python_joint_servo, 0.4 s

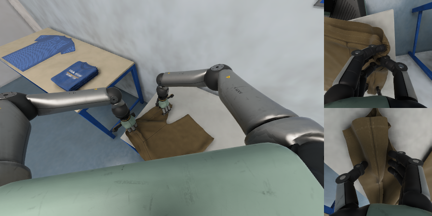R joints 76 10 -112 65 -62 -3 -64, 563 -76 832, 0 0 -100, -86 -50 0, 48, tips 0 -34 145, 23 32 147, 0 31 147, -23 32 147. L joints 74 36 -103 109 -72 -19 17, 421 152 888, 0 0 -100, 82 58 -1, 0, tips 0 4 143, 23 7 141, 0 -13 148, -23 8 143. Torso joints 858. Base. Head -8 58. Camera 124 -9 1570, 52 -7 -85, -14 -99 0
right.servo_j([1.327, 0.183, -1.958, 1.133, -1.082, -0.048, -1.110])
right.gripper.move(0.048)
right.move_thumb(0.000, -0.034, 0.145)
right.move_index(0.023, 0.032, 0.147)
right.move_middle(0.000, 0.031, 0.147)
right.move_ring(-0.023, 0.032, 0.147)
left.servo_j([1.299, 0.626, -1.803, 1.907, -1.264, -0.334, 0.297])
left.gripper.move(0.000)
left.move_thumb(0.000, 0.004, 0.143)
left.move_index(0.023, 0.007, 0.141)
left.move_middle(0.000, -0.013, 0.148)
left.move_ring(-0.023, 0.008, 0.143)
torso.move(0.858)
base.move(0.000, 0.000, 0.000)
head.move(-0.141, 1.012)

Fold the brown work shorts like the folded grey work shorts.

right.gripper.move(0.033)
right.move_thumb(0.000, -0.026, 0.145)
right.move_index(0.023, 0.024, 0.147)
right.move_middle(0.000, 0.023, 0.147)
right.move_ring(-0.023, 0.024, 0.147)
left.servo_j([1.299, 0.626, -1.803, 1.908, -1.264, -0.335, 0.298])
left.move_thumb(0.000, -0.020, 0.127)
left.move_index(0.023, 0.009, 0.139)
left.move_middle(0.000, 0.010, 0.138)
left.move_ring(-0.023, 0.015, 0.139)
